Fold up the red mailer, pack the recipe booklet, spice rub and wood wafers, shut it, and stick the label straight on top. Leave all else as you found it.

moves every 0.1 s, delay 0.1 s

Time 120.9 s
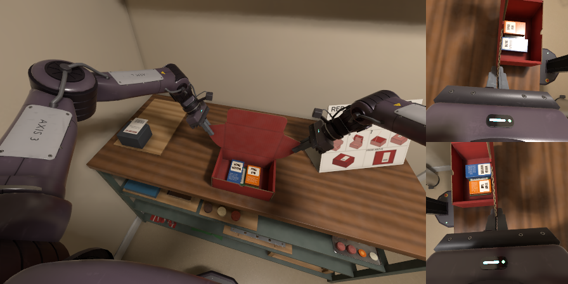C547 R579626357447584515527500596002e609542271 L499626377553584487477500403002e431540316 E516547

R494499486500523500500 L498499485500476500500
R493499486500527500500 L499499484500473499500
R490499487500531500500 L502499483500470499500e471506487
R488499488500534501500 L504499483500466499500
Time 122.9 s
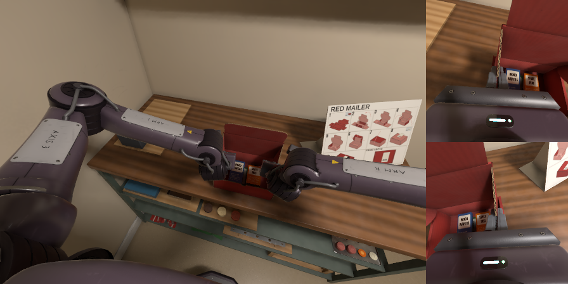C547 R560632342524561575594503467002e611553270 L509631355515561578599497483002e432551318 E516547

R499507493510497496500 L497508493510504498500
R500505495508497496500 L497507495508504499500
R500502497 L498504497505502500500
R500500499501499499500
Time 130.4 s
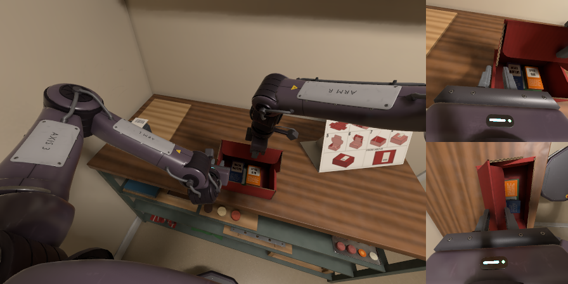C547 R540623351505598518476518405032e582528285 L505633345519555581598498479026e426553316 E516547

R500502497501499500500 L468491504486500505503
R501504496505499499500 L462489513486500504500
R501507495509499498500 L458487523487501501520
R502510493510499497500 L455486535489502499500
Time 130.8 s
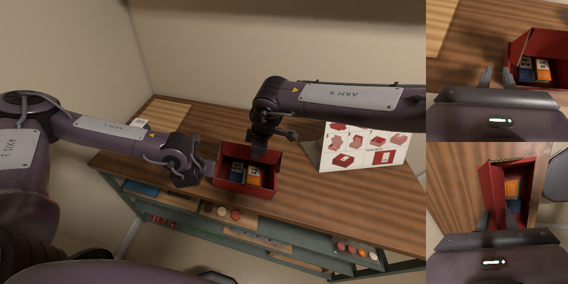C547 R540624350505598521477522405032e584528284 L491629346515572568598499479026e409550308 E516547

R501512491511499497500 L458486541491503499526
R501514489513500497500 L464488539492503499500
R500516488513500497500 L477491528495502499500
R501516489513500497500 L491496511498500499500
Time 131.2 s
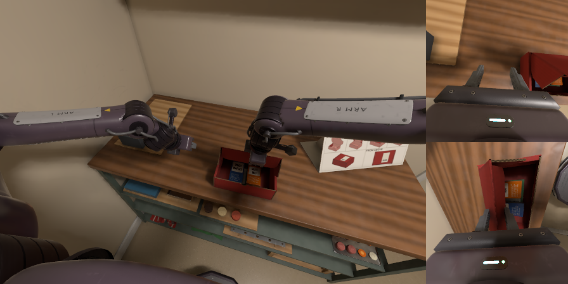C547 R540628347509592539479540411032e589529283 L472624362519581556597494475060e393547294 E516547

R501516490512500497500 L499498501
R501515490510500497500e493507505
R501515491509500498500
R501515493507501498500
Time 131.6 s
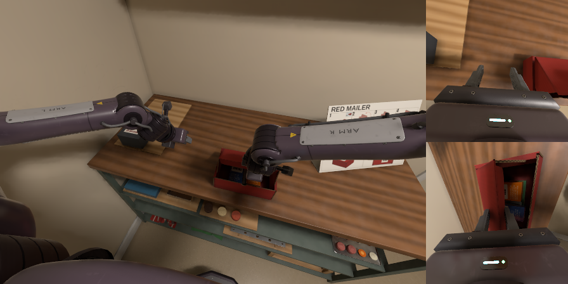C547 R539634343512583555482556420033e588532284 L469623365520582554597493475060e392547292 E516547

R501512493503501499504
R501507494498500500500 L501500499
R500504492492500502519
R500503491487500503500
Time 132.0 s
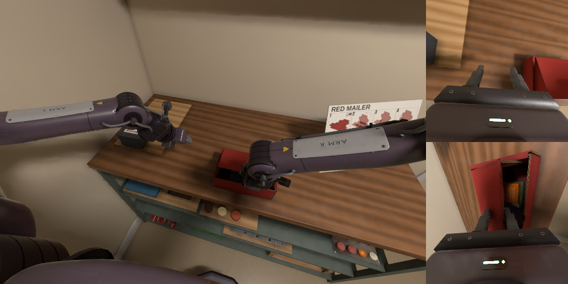C547 R539638341513579560482561423033e586535285 L469623365520581554597493476060e392547292 E516547

R499503490484500504538
R499502489483500504500
R499500489484500504533
R498500488485500504500e500499500
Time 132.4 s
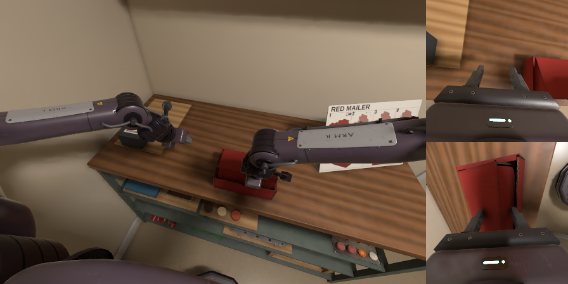C547 R538640337509591541480542411070e588535284 L469623365520581555597493476060e392547292 E516547

R498500489487500504506
R498503491490500503500
R499507493493500502500
R500510494494500501500
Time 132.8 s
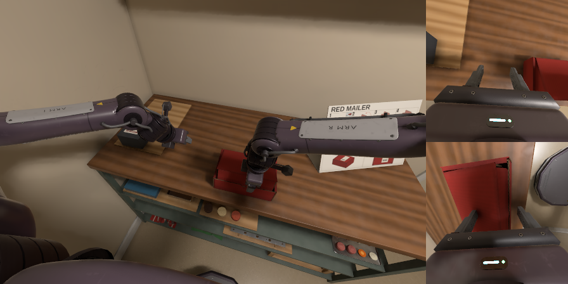C547 R537640333505597522478523405091e589535284 L469623365520581554597493476060e392547292 E516547

R500512495495500501500
R500512496496500501500
R501511497497500501500
R501510498
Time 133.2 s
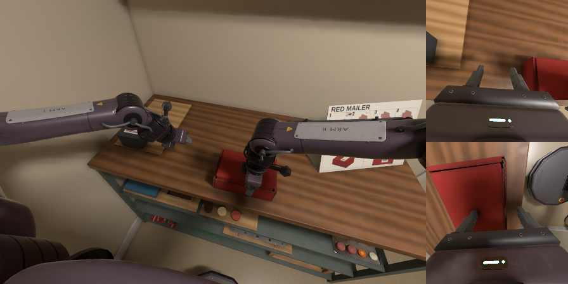C547 R537645332504599515478516404090e588538285 L469623365520581554597493476060e392547292 E516547

R501508499
hold
R501495499
R501483499501500500500
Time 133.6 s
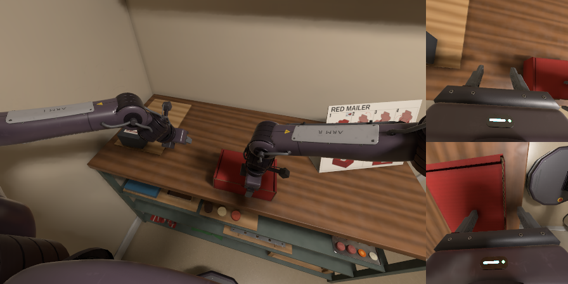C547 R537648332503599514478514404090e587540286 L469623365520581555597493476060e392547292 E516547

R505474499502497499494e503482495
R511474499502491497500
R523476499501479495475
R538477500501465493500
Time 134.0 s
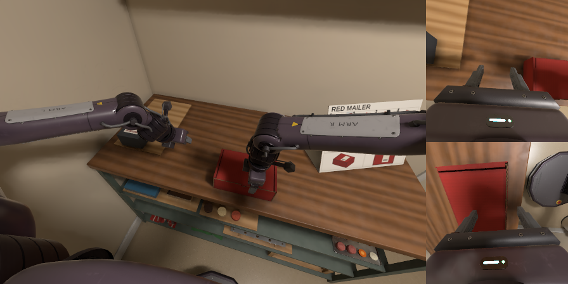C547 R539638332504599516484517403090e589533283 L469623365520581554597493476060e392547292 E516547

R548478501501456491460
R553480501501452489473e520473475
R550482501501454489474e521481475
R541484500500460491500e526498477
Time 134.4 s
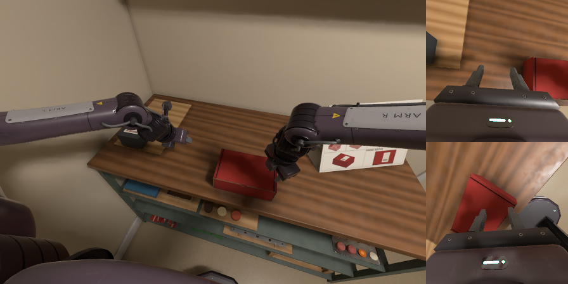C547 R558629333506598521546516413044e599522273 L469623365520581554597493476060e391547292 E516547

R528490499500473494500e522508484
R513496499500488497500e509505494
R503499499e500502501
R499499500
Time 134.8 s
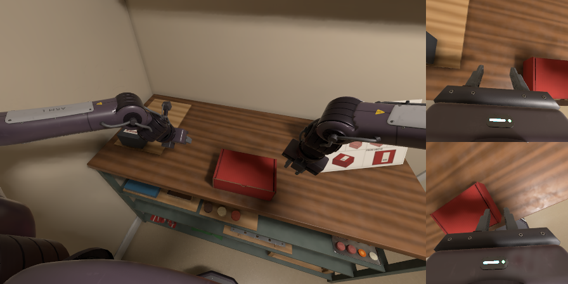C547 R571625334505597524579511440030e608521266 L469623365520581555597493476060e391547292 E516547

hold
hold
hold
R502499498 L502498498
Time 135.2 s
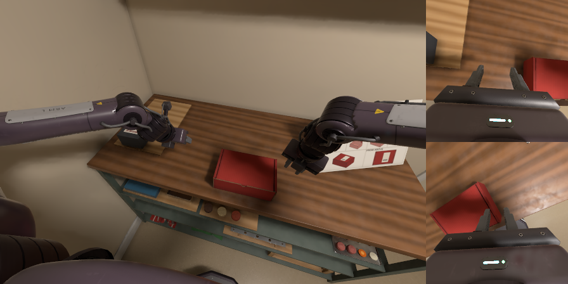C547 R571624334506597524579510440030e608521266 L469623365520581554597493476060e391547292 E516547

L502498499
hold
R500500499
hold
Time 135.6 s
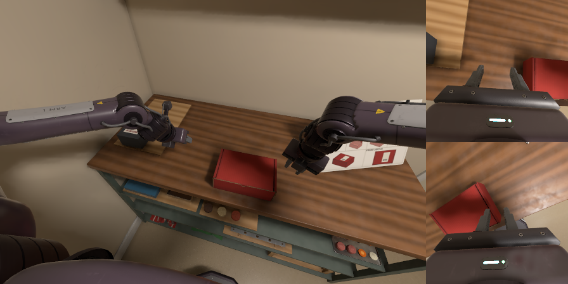C547 R571624334506597524579510440030e608521266 L469622365520581554597493476060e391547292 E516547

B501501500
B506507499
B515519497
B525530495
B531538494
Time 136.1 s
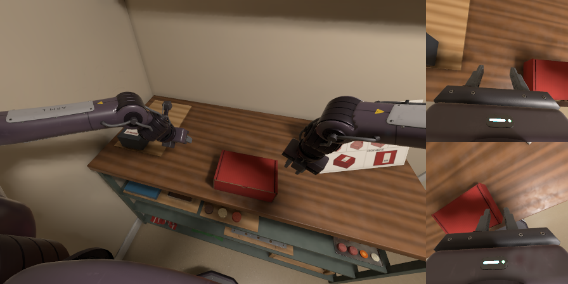C547 R570624335505597524579511440030e606522268 L469622366519581555597493476060e390547294 E516547

B533540494
B531537495
B524529496
B514517497
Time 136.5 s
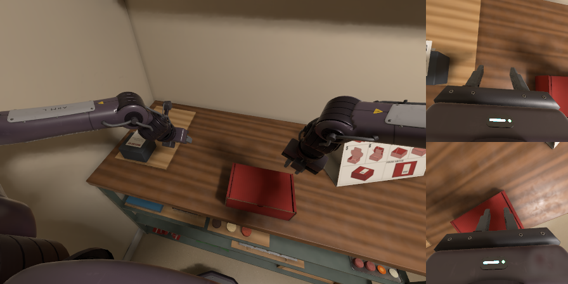C547 R571625334506597523579510440030e609521264 L470623365520582554597492476060e393547290 E516547

L505495492
hold
hold
hold
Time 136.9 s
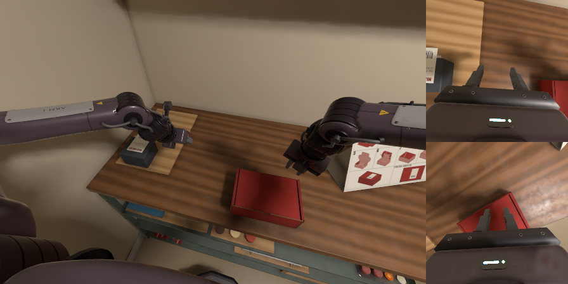C547 R572624333505597524579510440030e609521264 L470622364520581555597493476060e392547291 E516547

L497503504499500500500
hold
hold
hold
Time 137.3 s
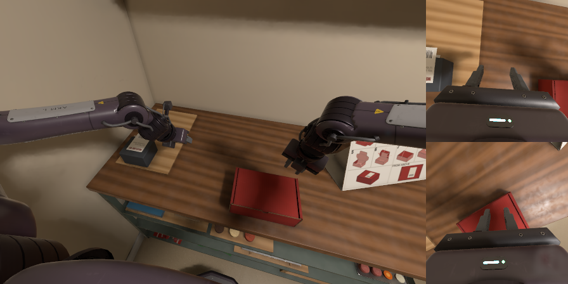C547 R571625334506597523579510440030e608522265 L470623365520582554597493476060e392547292 E516547

hold
hold
L495494516504488497476
L488489534508475493500
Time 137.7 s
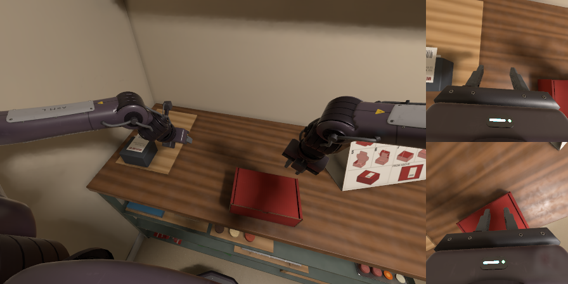C547 R571624334506597524579510440030e608521266 L470622365520582554597493475060e391547292 E516547

L485486543511468491500
R503498498500499500500 L483484546512465490500
R519487489498493499500e515503485 L483484542513464490500
R536477480496486498500e527505470 L483485536513464490500
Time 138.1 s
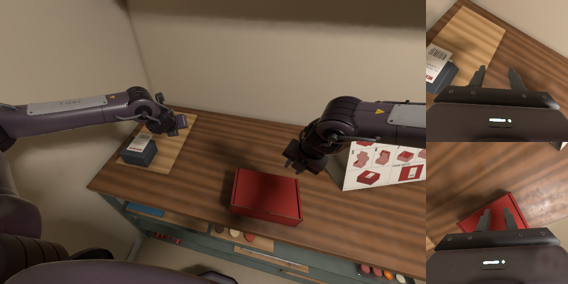C547 R571624334506597524579510440030e609521265 L463617383501571570596481518045e397547298 E516547

R543474477495484499500e526504467 L485487530513466488500
R540476479495486499500 L487489526514468487500
R523485487497491499500 L485491522515468486500
L484493519516469486500e533512517
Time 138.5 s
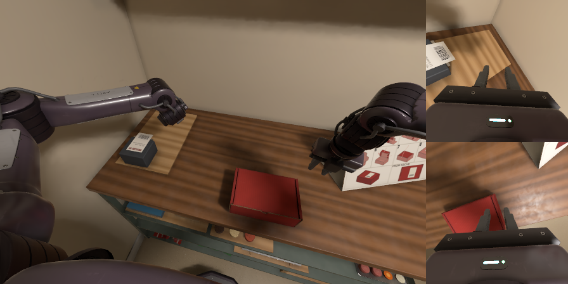C547 R587614326503598518591505458030e619522251 L455612398473558577570457557036e408550308 E516547

L484495514516470486500
L486497507516471487500
L489500500513478490500
L493501496509485493500
